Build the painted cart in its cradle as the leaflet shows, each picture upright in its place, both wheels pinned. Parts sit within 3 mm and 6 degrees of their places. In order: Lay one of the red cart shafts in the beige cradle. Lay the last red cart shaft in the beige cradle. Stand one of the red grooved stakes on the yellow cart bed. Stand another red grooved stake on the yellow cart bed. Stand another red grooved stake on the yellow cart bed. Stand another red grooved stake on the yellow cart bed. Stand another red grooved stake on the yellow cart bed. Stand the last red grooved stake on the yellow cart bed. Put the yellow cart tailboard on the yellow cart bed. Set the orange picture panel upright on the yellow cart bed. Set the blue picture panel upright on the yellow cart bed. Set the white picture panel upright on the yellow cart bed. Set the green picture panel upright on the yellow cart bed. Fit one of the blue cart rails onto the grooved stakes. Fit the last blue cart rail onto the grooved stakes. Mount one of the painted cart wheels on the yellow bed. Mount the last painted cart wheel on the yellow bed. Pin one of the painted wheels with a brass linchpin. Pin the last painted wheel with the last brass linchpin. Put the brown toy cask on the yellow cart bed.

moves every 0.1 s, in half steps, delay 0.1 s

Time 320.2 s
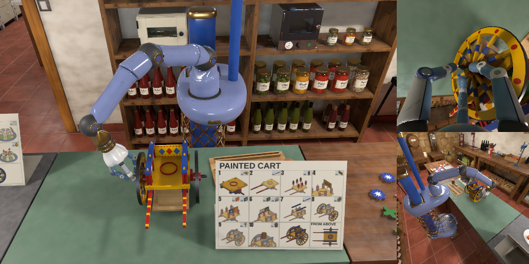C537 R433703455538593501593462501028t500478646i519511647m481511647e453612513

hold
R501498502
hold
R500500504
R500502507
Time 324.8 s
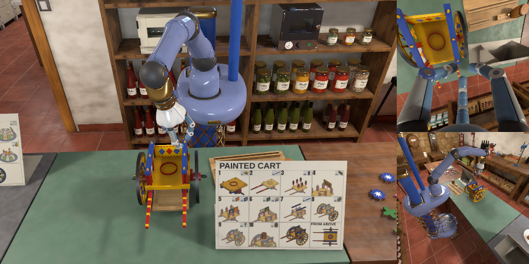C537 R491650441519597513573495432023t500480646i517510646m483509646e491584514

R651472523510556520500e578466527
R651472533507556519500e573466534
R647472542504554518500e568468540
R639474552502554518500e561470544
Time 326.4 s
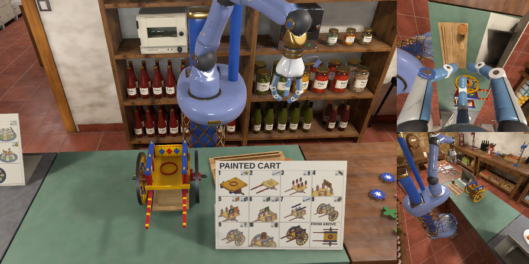C537 R572635479500600502461502408023t500480646i517510646m483509646e525565545

hold
hold
hold
R502528499
R502558499
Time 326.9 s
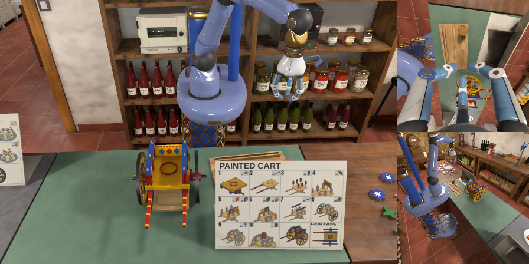C537 R572635479500600502460501408023t500480646i517510646m483509646e525565545

R501582497
R498596497
R497604499
R498606504
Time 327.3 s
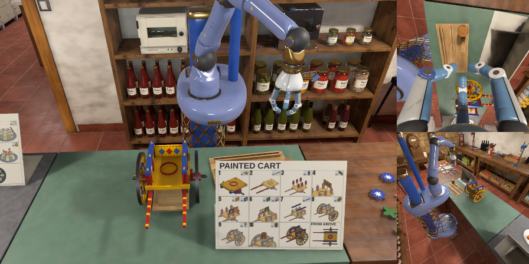C537 R572654478500600502460502408023t500480646i517510646m483509646e528568541

R499606503
R500608500
R499608498
R496608500
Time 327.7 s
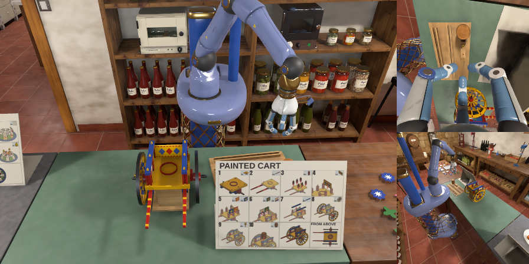C537 R572677479500600502460502408023t500480646i517510646m483509646e533573534

R498604501
R502604499
R500604500
R497598502
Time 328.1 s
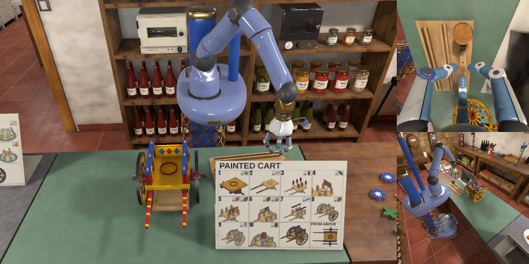C537 R572703479500600502460502408023t500480646i517510646m483509646e539583526

R499580503
R501558502
R500530500
R500508500
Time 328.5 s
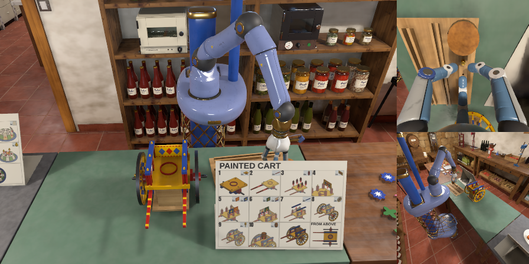C537 R572715479500600502460502408023t500480646i517510646m483509646e543590521

R500500500
hold
R500502500
R500514500
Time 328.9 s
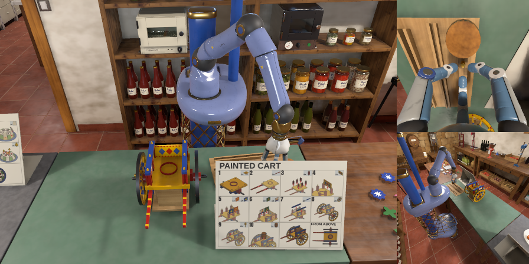C537 R572716479500600502460502408023t500480646i517510646m483509646e543590521

R499528498
R499530498
R502524499
R502518499
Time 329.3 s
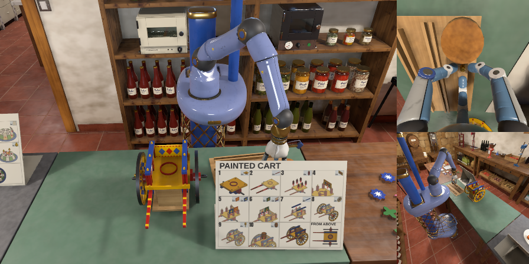C537 R572722479500600502460502408023t500480646i517510646m483509646e544594518

R501516502
hold
hold
hold
